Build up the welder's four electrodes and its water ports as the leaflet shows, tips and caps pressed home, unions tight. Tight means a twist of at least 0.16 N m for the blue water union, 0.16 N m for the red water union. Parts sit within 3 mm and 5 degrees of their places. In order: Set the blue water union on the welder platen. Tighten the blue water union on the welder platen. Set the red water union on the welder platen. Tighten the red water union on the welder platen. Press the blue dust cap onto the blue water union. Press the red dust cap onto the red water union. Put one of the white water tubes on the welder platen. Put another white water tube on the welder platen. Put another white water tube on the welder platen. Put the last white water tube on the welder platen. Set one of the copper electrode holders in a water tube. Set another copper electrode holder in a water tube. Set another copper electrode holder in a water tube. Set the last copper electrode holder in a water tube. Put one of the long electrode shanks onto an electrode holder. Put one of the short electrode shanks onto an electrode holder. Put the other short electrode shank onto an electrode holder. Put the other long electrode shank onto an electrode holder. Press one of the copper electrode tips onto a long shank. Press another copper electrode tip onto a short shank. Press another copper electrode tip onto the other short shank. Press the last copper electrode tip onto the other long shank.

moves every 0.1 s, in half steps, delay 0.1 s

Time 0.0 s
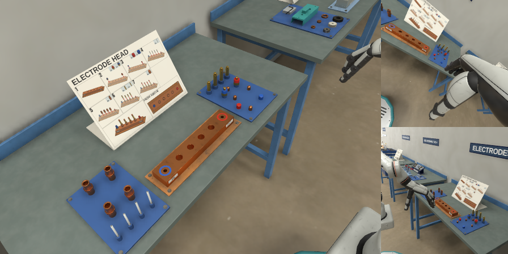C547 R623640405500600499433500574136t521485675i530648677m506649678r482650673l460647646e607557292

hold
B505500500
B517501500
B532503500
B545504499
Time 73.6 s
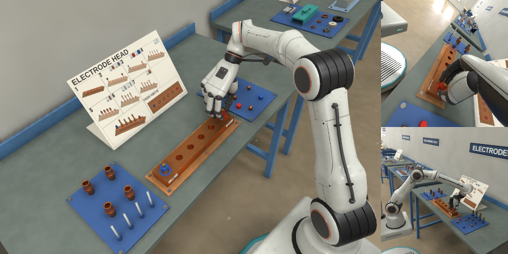C547 R521694445500600500431500427023t521544676i534589678m509588678r486557594l470555585e570603378

R503496499500504500500t500503500i500496500m500499499
Rt500504499i500499499m500497498l501500499
R503498499502502501500t501514496i499494498m499492496r500501497l501501497
R501498498502510501500t503523492i498490496m499487495r500500496l501501496
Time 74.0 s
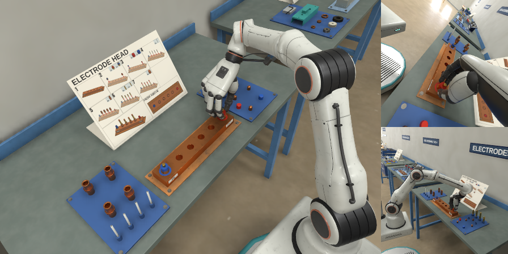C547 R522694445500600499430500429020t521546677i534586678m509587678r486557594l470555585e571603377

R501498498500544500500r500500496
R501496498500580500500t503523492i498489496m500487495r500500496l501501496
R502496497502598501500r500500496
R500496496503602502500t502527490i498486496m499485494r500500496l501501497
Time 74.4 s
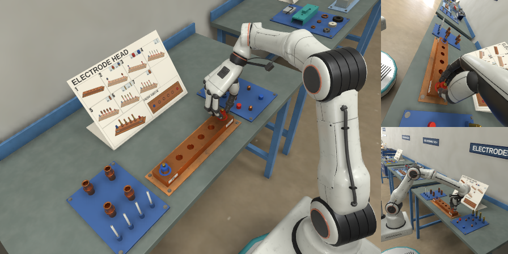C547 R522694445501600499411500454016t522548676i534585677m509585677r486557589l470557580e574598371

R500496496503596502500t503531488i497485495m499483493r500501496l500500497
R500496496503586502500m499484493r500501496l500500497
R499496497503576502500r500501496l500501497
R499496497503564502500t503530488i498486495m499485493r499501496l500501497
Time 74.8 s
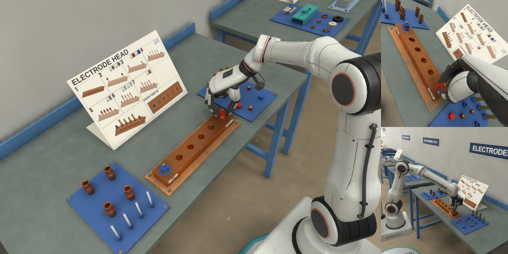C547 R522694445500600498403501524015t522548676i534585677m509585678r486558584l470557576e580589351

R499496497504552500500t502529489i498487495l500501497
R499496497503548499500t502528490m499486494r499502498l500501498
R499496497503546499500t502527490i497488496
R501496498503542499500t502526490r500502499
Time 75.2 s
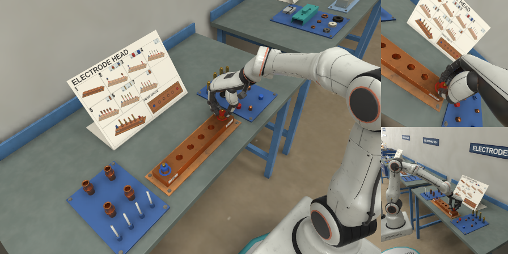C547 R522694444500600499422500563015t521548676i534584677m509585678r486559580l469559573e582587340

R501496498501536498500t502525491m499487494r500502499
R499496497501532498500
R501496498501532498500
R501496498500534500500
